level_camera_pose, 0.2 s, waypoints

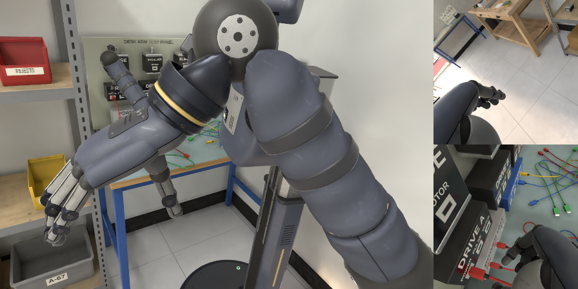R -423 431 1275, -52 78 34, 81 33 49, 14, tips 15 26 124, 15 67 125, 7 43 74, -10 41 66, -21 39 59. L -87 224 247, 0 100 0, 97 0 22, 96, tips 15 12 123, 21 -106 124, 4 -106 125, -13 -107 122, -28 -104 102. Base. Camera 666, 4 46 89, 100 -9 0
R394608569448578534581533549014t500500500i500500500m500500500r500500500l500500500 L478556312500600500597500522096t500500500i500500500m500500500r500500500l500500500 B500500500

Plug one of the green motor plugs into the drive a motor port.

Rt500501500m500501501
